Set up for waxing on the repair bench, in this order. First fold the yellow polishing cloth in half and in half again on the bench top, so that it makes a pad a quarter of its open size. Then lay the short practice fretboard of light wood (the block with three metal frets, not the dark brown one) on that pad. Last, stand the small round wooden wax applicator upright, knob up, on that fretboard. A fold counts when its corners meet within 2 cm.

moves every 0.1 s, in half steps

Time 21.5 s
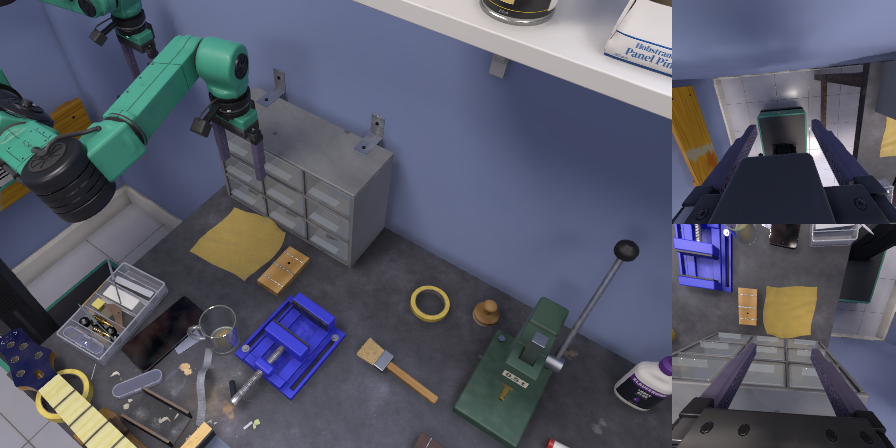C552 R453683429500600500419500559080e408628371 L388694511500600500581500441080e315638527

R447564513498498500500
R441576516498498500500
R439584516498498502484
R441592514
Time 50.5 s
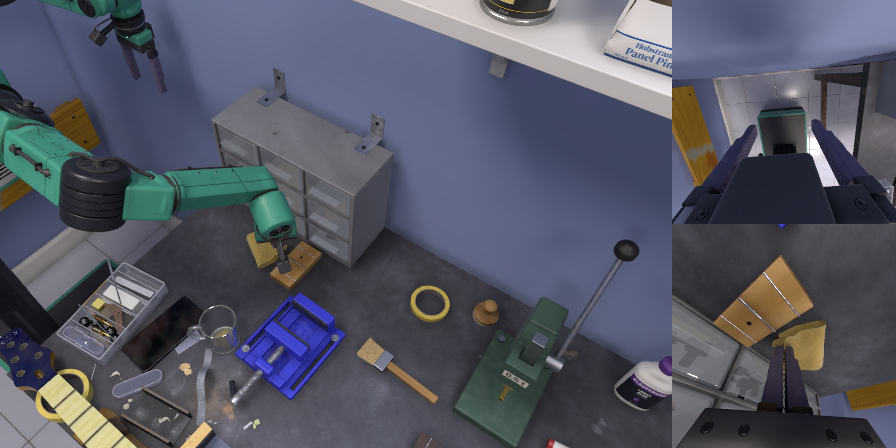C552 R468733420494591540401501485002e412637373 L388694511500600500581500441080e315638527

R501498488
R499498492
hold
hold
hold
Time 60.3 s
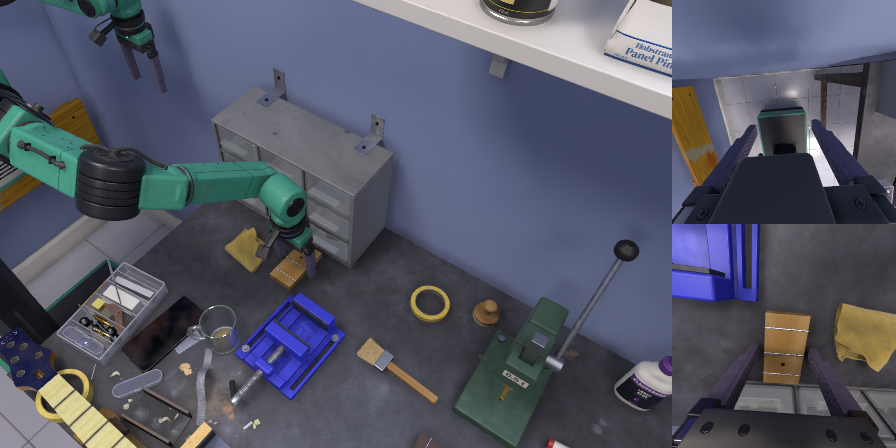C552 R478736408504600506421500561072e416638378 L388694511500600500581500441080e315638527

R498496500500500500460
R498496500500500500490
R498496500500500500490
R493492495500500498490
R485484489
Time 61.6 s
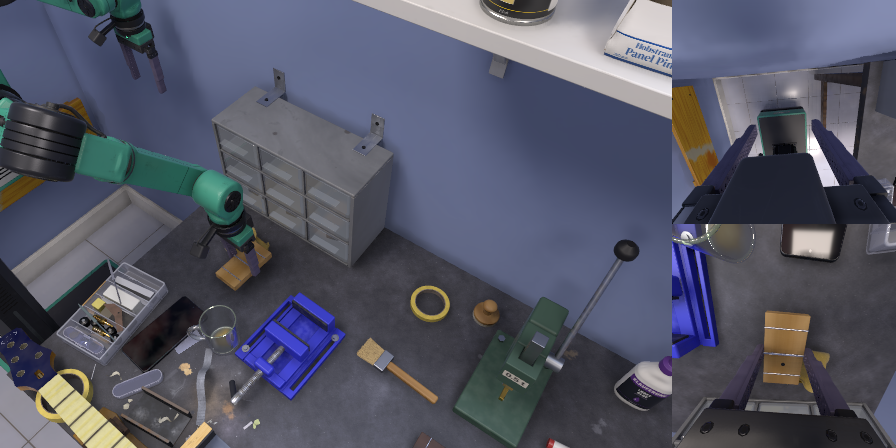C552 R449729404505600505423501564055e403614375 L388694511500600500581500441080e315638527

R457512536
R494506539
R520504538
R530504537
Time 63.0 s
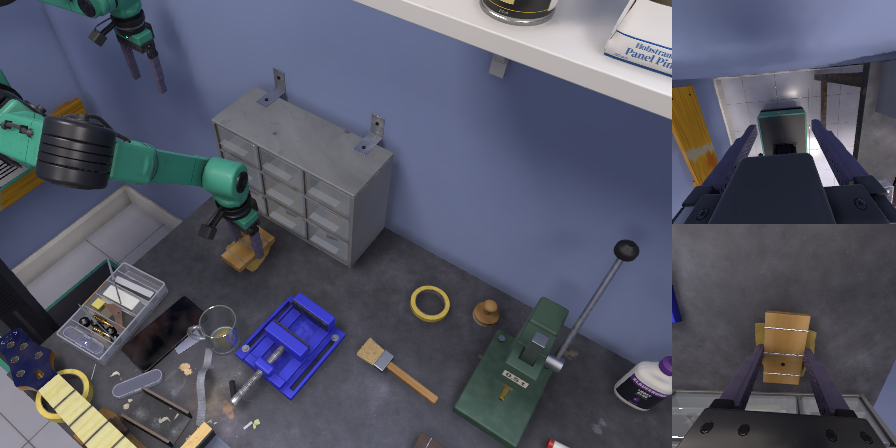C552 R452734418505600505423500564055e410622377 L388694511500600500581500441080e315638527

hold
hold
hold
R496496498
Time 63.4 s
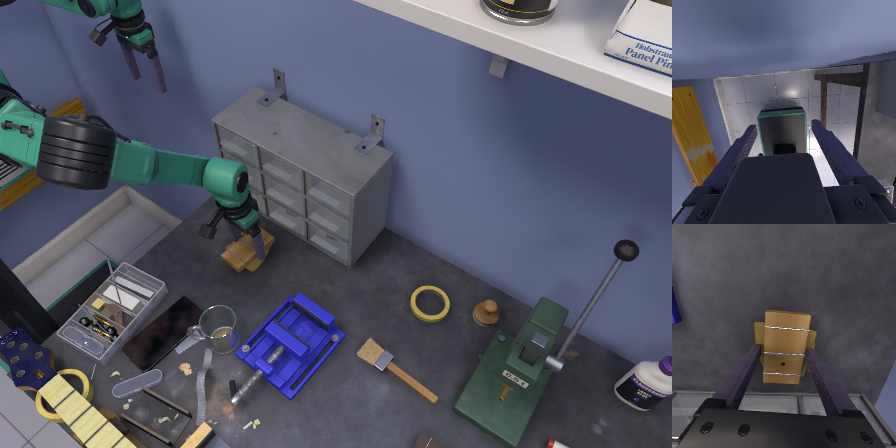C552 R452734418504600505424500565065e410622377 L388694511500600500581500441080e315638527

R496482498
R500466496
R513444485501510494500
R527428471503520488500
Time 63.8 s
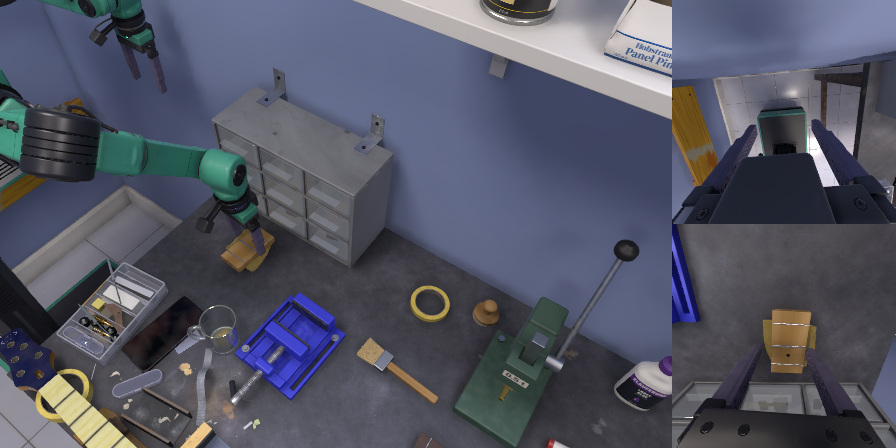C552 R453728417506600505426501567065e407617376 L388694511500600500581500441080e315638527

R544424458506532483500
R557432448506540479500
R565450446506546477500
R569466445508548475497
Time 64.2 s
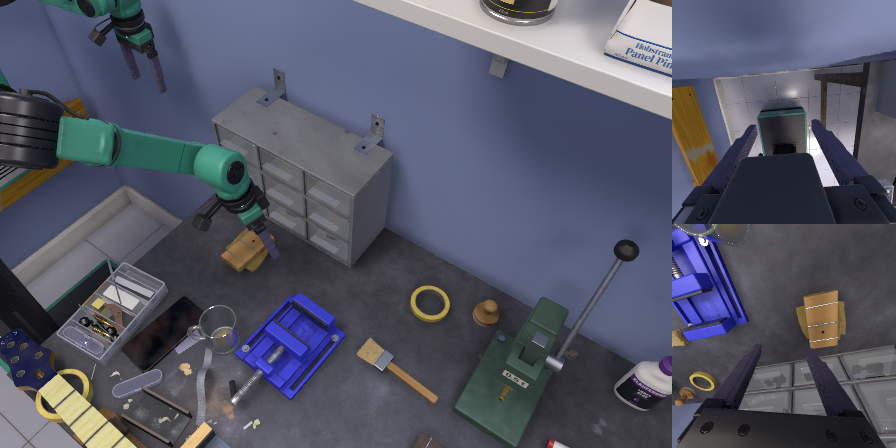C552 R466713405525597505451508587065e399610375 L388694511500600500581500441080e315638527

R569474447508548475500
R569474445508548473500
R569474443508548473500
R567474444506548473500
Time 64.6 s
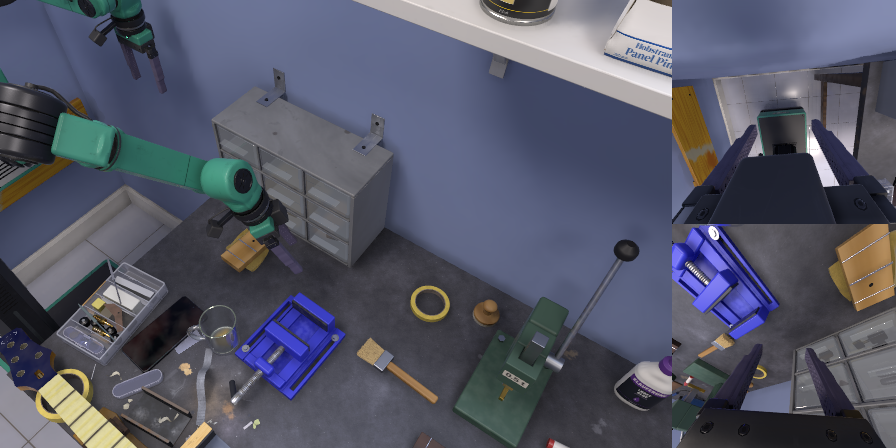C552 R480709395541591500482508598062e399608376 L388694511500600500581500441080e315638527

R567474444506550473500
R567474446508548473500
R560478450506542475497
R550480457504536480497
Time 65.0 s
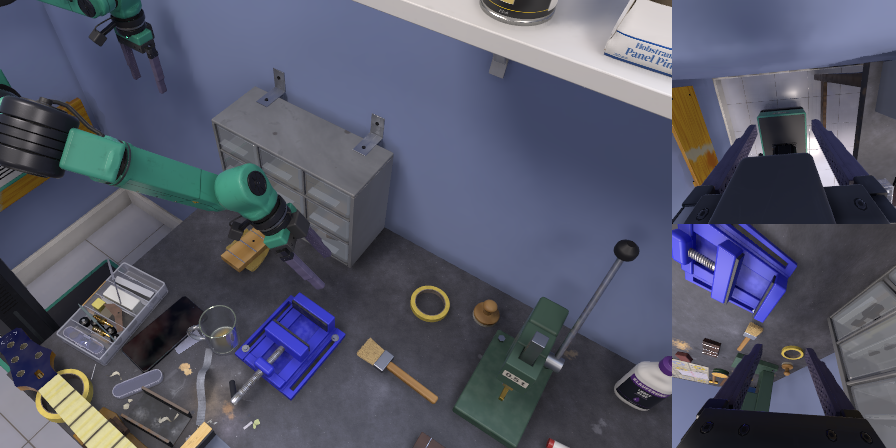C552 R494704384554583488517504598062e401613375 L388694511500600500581500441080e315638527

R535484469502526484497
R522488480503518488500
R509492489
hold
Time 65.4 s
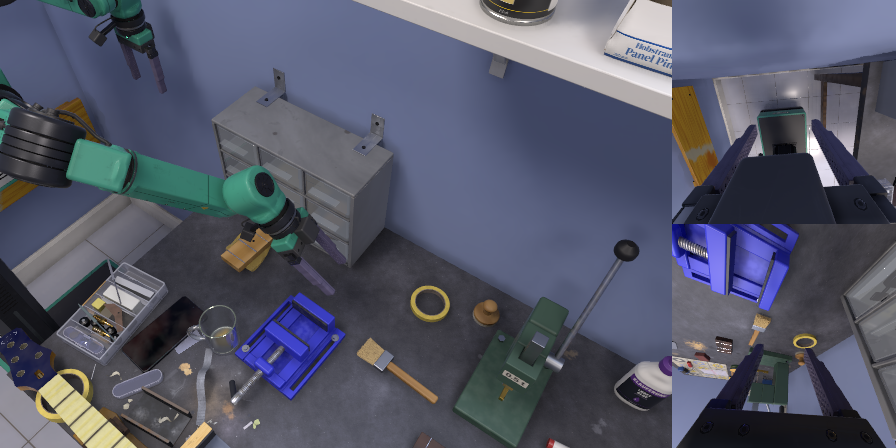C552 R500702379558579481531500595059e403616373 L388694511500600500581500441080e315638527

hold
hold
hold
R487500487500514500503
R475502472502528502504
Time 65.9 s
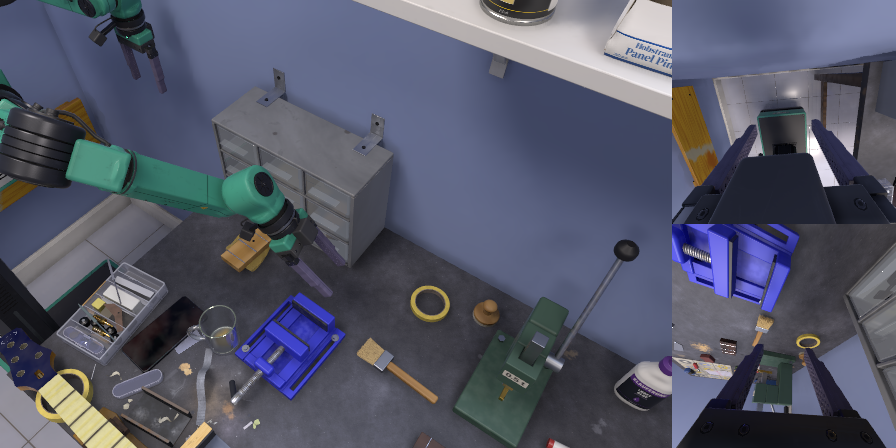C552 R499702378558579479535500594059e402616373 L388694511500600500581500441080e315638527

R464504457502540502500
R455504446502548504504
R448506441502554504500
R446506439504558504503
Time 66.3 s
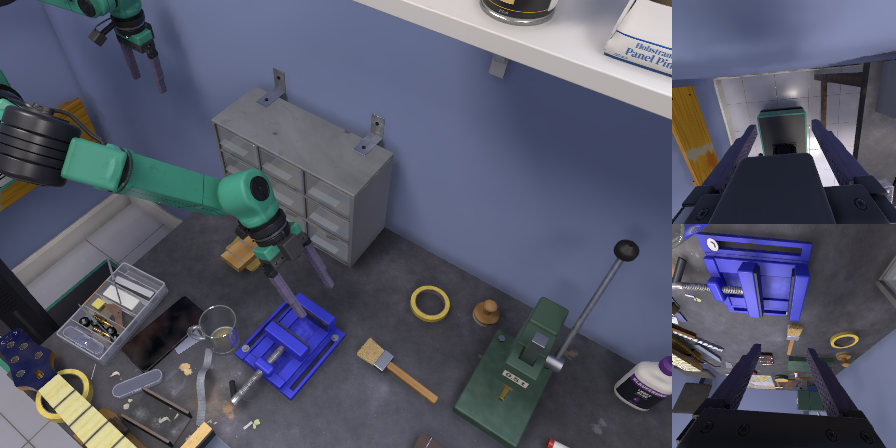C552 R490704367546581463564499577066e401615373 L388694511500600500581500441080e315638527

R444508439504562504500
R444506441502560504500
R449506447503554506500
R458504456502544504503
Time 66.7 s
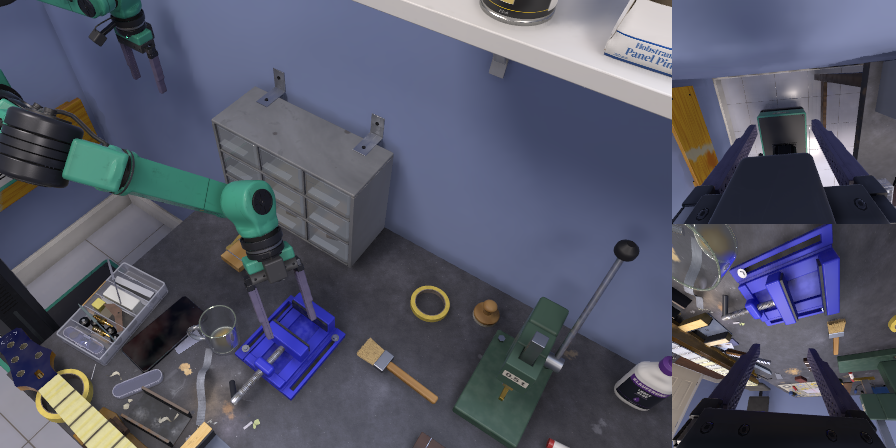C552 R478706354523583450592499540072e402615373 L388694511500600500581500441080e315638527

R467504469502532502500
R478500478500522502500
R487498489500512502500
hold
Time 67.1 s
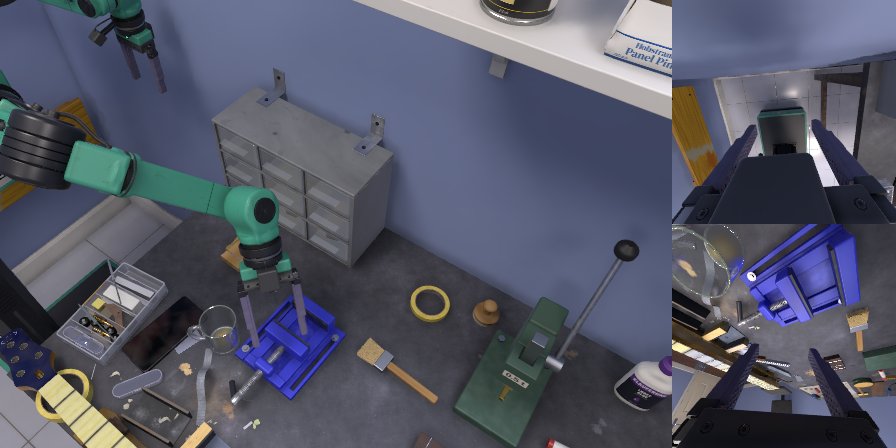C552 R475706350515584447596500527072e403616373 L388694511500600500581500441080e315638527

hold
R508490501495484509500
R518482500488466519497
R528476501483448528500
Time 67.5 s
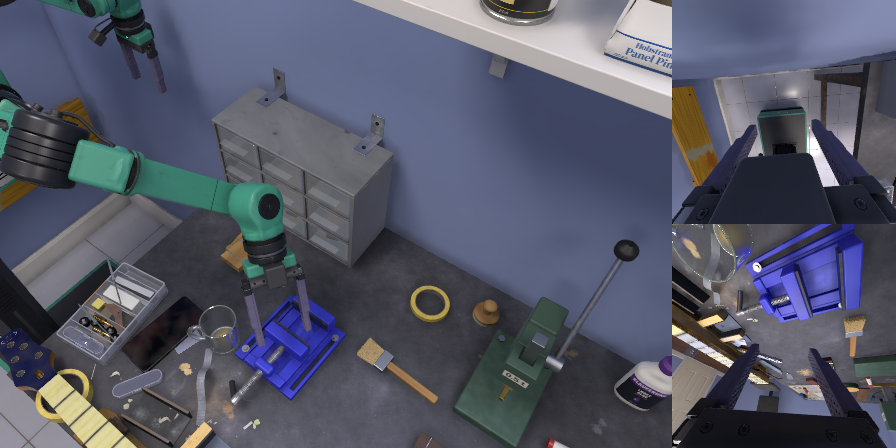C552 R478704350516582445590511542072e404617374 L388694511500600500581500441080e315638527

R536470503479434534500
R541466504476426540500
R543462504474422541496
R545462506472420543500
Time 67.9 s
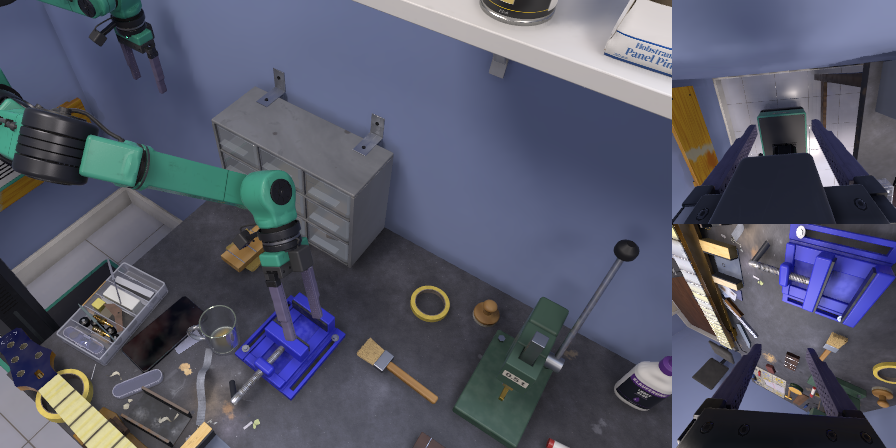C552 R487697351523578442548543577065e406617375 L388694511500600500581500441080e315638527

R545462506472420543500
R545464506472422543500
R543464504470422543497
R541466504468422543500e509498513
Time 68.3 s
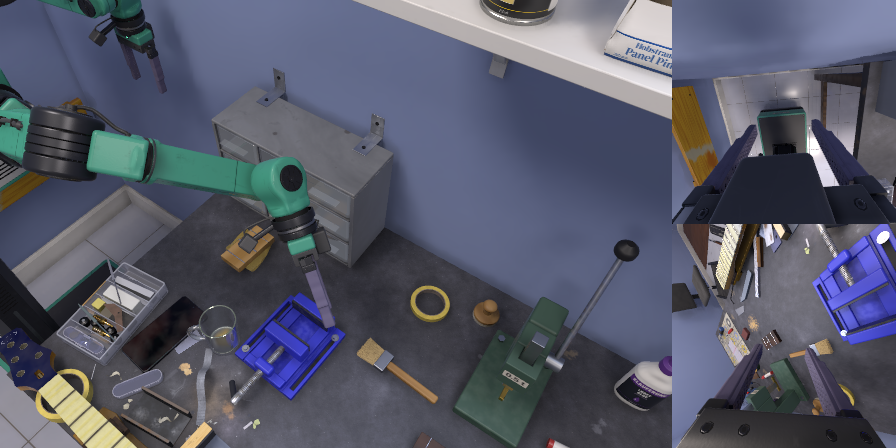C552 R496691352531575442492563577062e408618377 L388694511500600500581500441080e315638527

R539464504466424543500e509496515
R538464502464424544500
R536466501462426544496
R536466501460426542500
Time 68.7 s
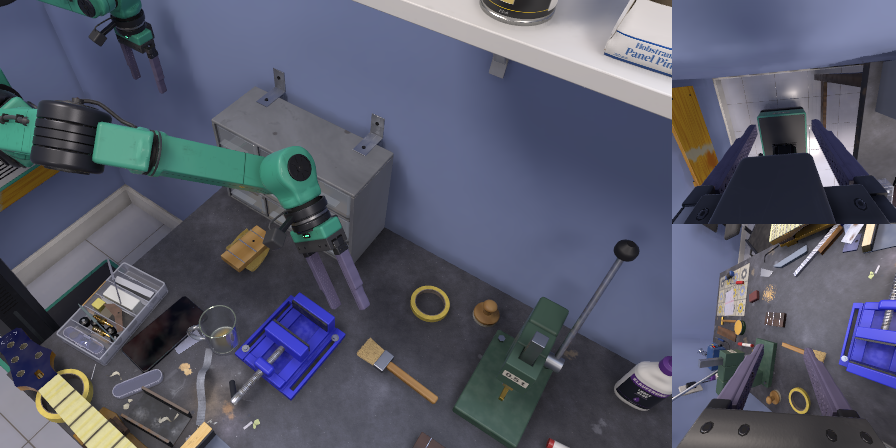C552 R505683353540571442431565532058e410617380 L388694511500600500581500441080e315638527

R534466501460426542500
R532466501458426542500
R532468501456426540497
R532466501455426538500
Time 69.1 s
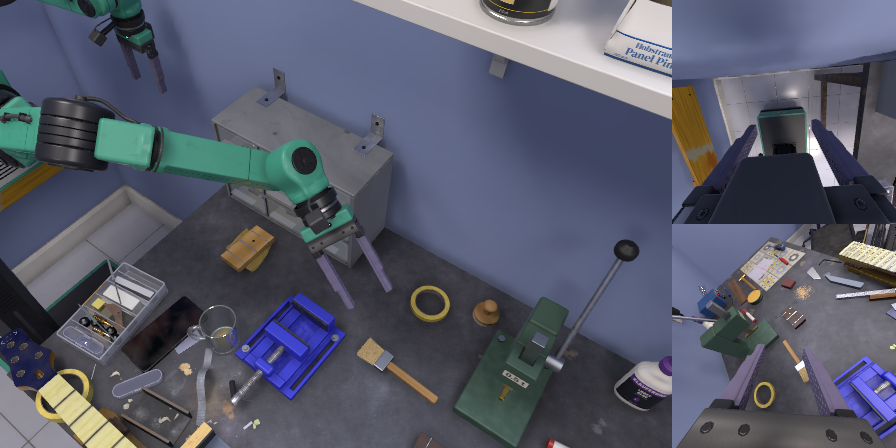C552 R512677353548568445413545479055e411617381 L388694511500600500581500441080e315638527

R530468501457428538500
R526472502461436536500
R522476500467446529500
R516482501476460520500
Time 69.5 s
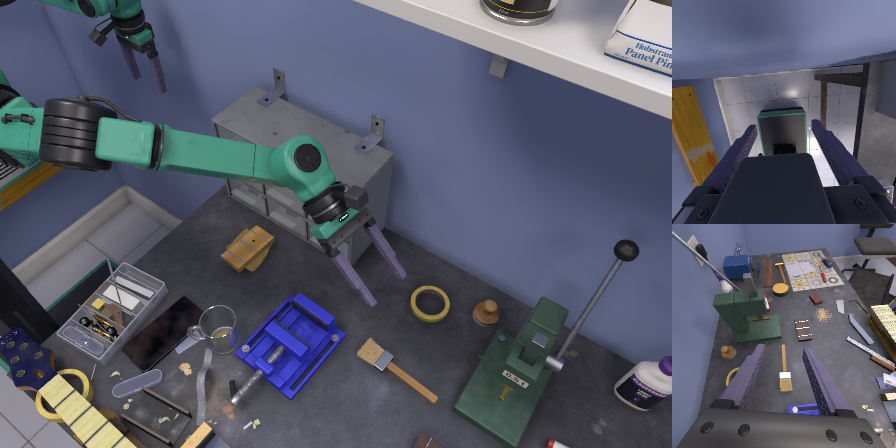C552 R519672353556567451430507429055e411618382 L388694511500600500581500441080e315638527

R510486499483472514500
R502492500491486507500
R498494500
R496496500500500500500
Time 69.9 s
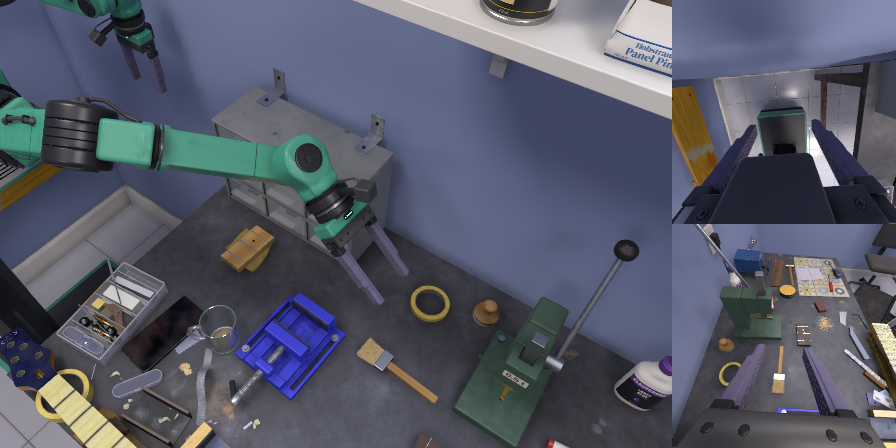C552 R520670353557567452436500423055e412618382 L388694511500600500581500441080e315638527

hold
hold
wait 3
R494498501
hold
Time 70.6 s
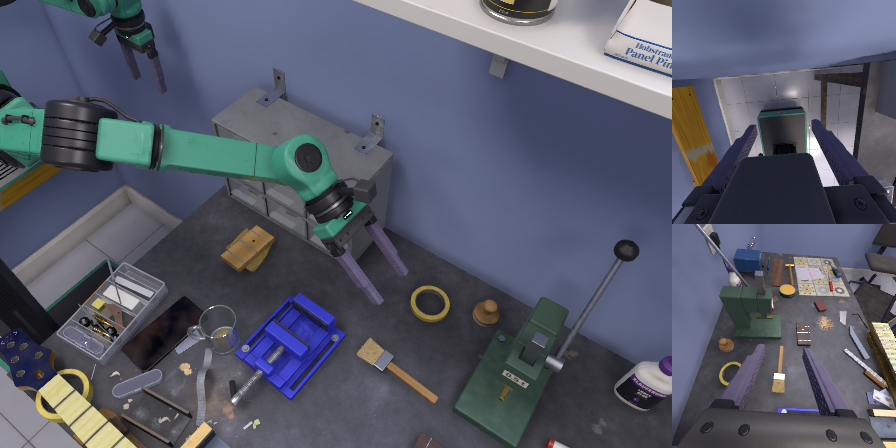C552 R520671353557567452436500423055e411618381 L388694511500600500581500441080e315638527

hold
hold
R498500498 L498502500
R498508498e503508506 L498508500e502510500
R496518500e503520506 L496518498e502522500
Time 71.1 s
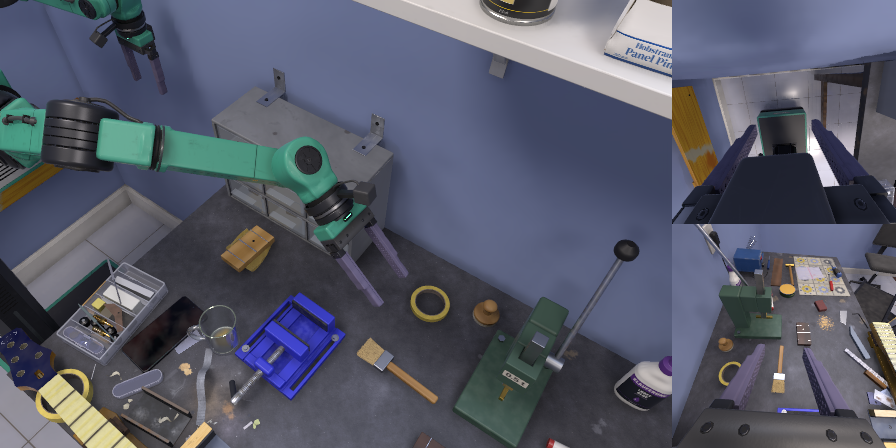C552 R520672353557567452436500423055e412618382 L388695511500600500581500441080e315638527

R496528500e502534504 L496530498e502532500
R496536500e502542500 L498540500e502540500
R496546498e504546500 L498548500e502544500
R496550500e504548500 L498550498e502546500
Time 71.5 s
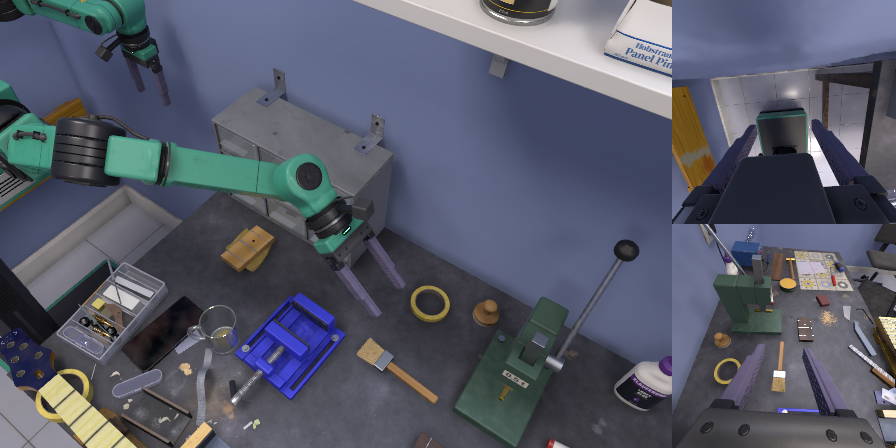C552 R520681353557567452436500423055e412626382 L388705511500600500581500441080e315646527

R498548500e504548502 L498546498e502546500
R498542498e502546502 L498542500e502544500
R496540498e502544500 L498540500e502544500
R496536500e502542500 L496538500e502540500
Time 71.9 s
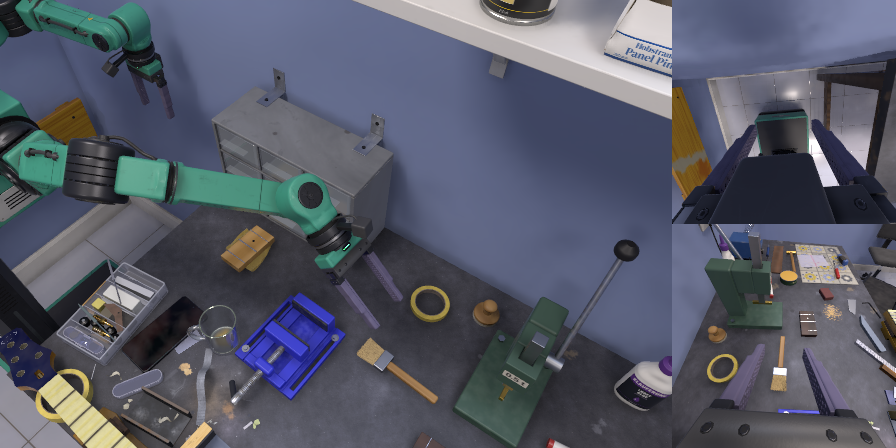C552 R520691353557567452436500423055e412635382 L388714511500600500581500441080e315656528

R496534500e502540502 L496536500e502538500
R496534498e502542502 L498534500e502538498
R496536498e502544500 L498538498e502542498
R498536500e502544500 L498538498e502542498
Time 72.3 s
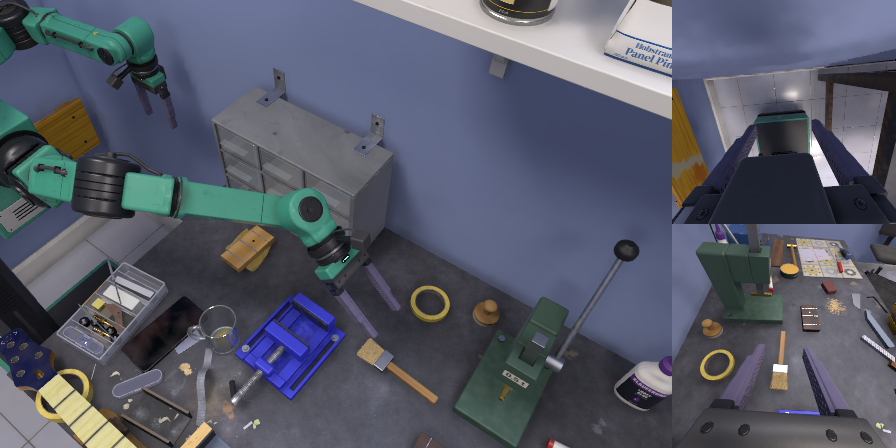C552 R520698353557567452436500423055e412644382 L388722511500600500581500441080e315664528

R498538500e502544502 L498540500e502540500
R496540500e502544502 L498540500e502542500
R496540500e502546500 L498542500e502544500
R498538498e502544500 L498540498e502542500
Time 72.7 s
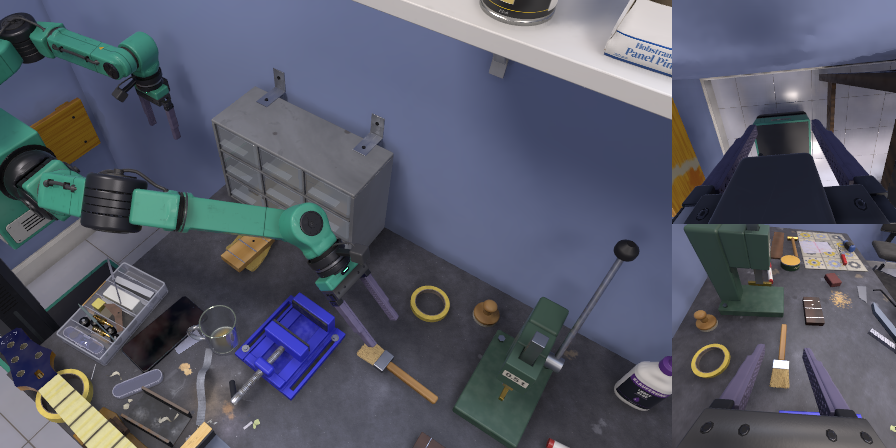C552 R520707353557567452436500423055e412653382 L388731511500600500581500441080e315673528

R498536498e502542500 L498538498e502538500
R496534500e502540502 L498534500e502538500
R496538500e502542502 L498536500e502540500
R496536500e502544502 L498538500e502540500
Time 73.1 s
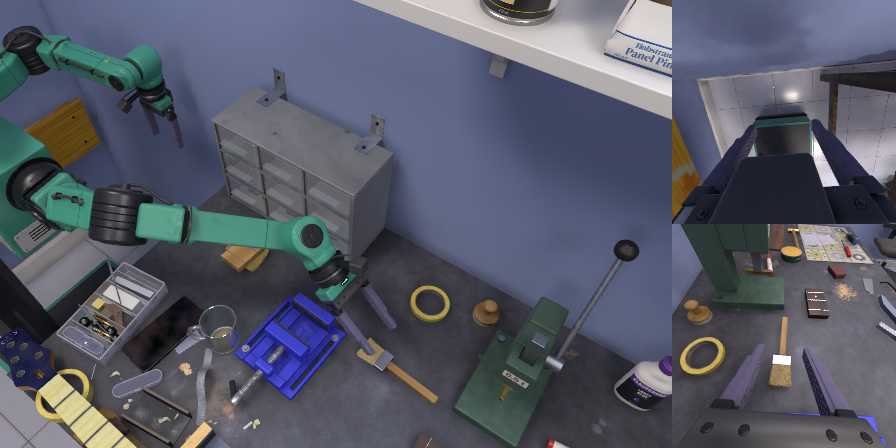C552 R520717353557567452436500423055e412661382 L388740511500600500581500441080e315682528

R498536498e502546500 L498538500e502540500
R498530500e500542500 L498532500e502538500
R498522500e500534502 L496522498e502532498
R496510500e500520502 L496512498
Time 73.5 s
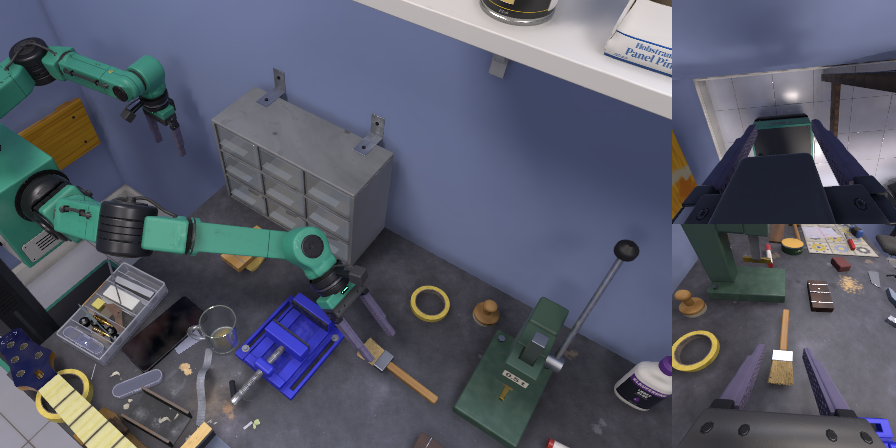C552 R520723353557567452436500423055e412669382 L388746511500600500581500441080e315689527

hold
hold
L498500500
hold
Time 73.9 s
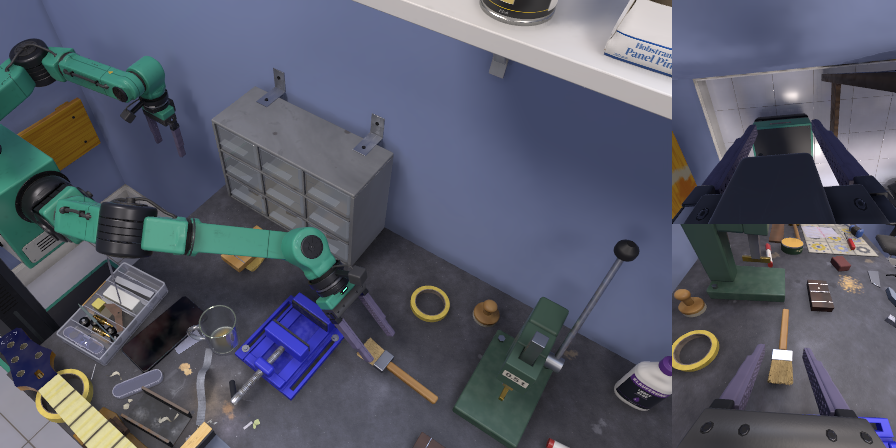C552 R520723353557567452436500423055e411670382 L388746511500600500581500441080e315690527

hold
R500510498500500500497
R502522496502500502500
R503532494
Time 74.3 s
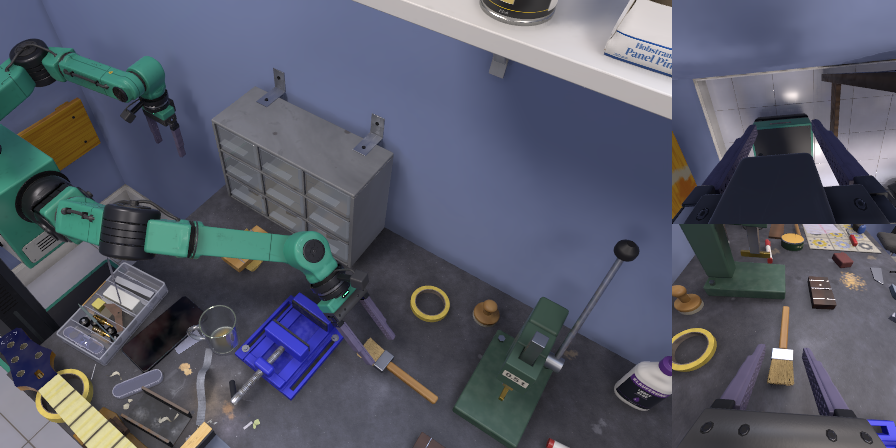C552 R521726353557568453436500423052e412671382 L388746511500600500581500441080e315690527

R503534494502500502500
R502530496502500502500
R498526498
R496520500
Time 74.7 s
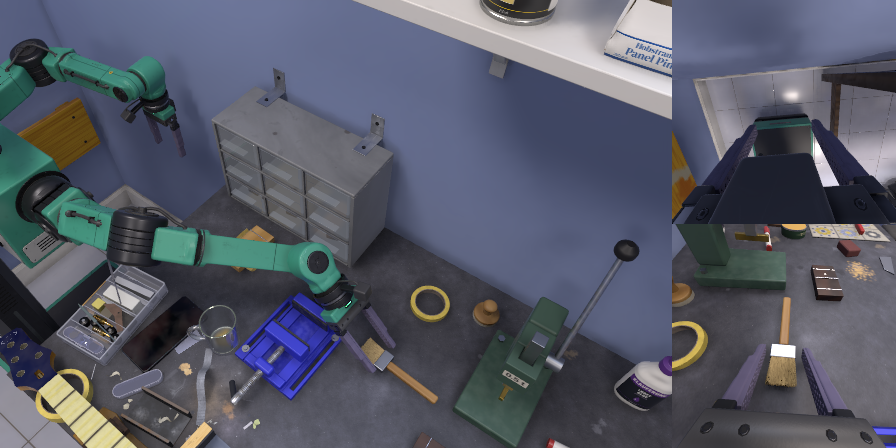C552 R521733352556569454436500423052e414675382 L388746511500600500581500441080e315690527

R496514500
R498508500
R498506500
hold
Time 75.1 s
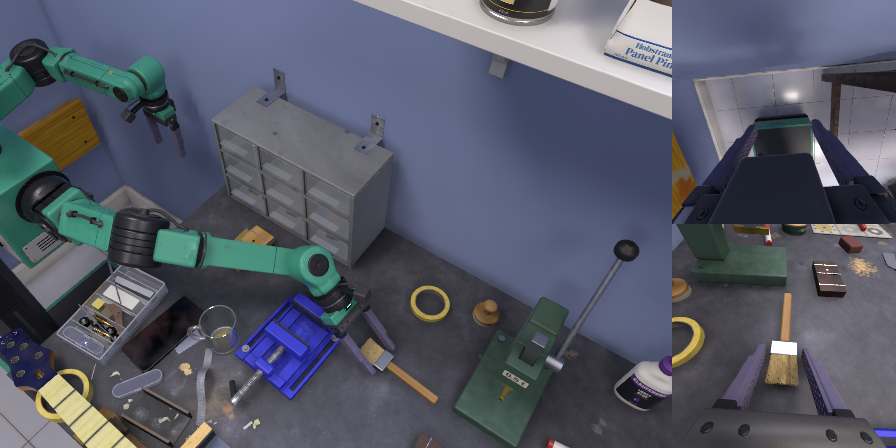C552 R521735352556569454436500423052e415676382 L388746511500600500581500441080e315690527

hold
hold
R496498500500500500460
R496498500500500500460
R496496498500500500460
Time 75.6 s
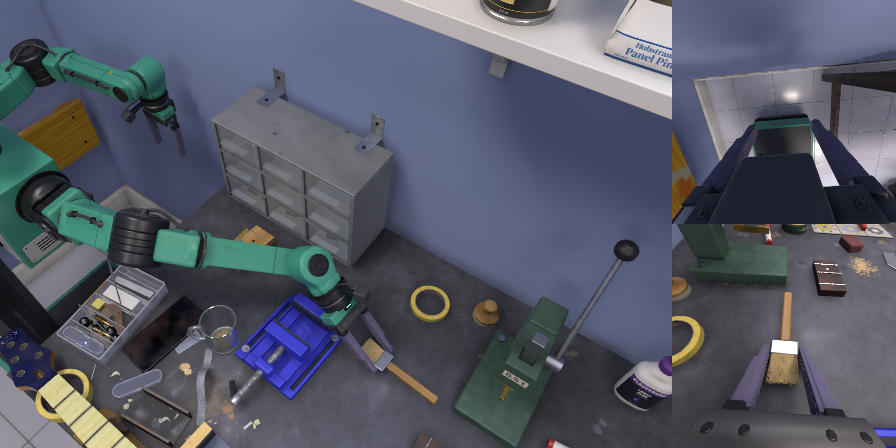C552 R521735352556569454436500423041e415676382 L388746511500600500581500441080e315690527

R498496498500500500490
R498494500500500500490
R496490500500500500490
R496486500
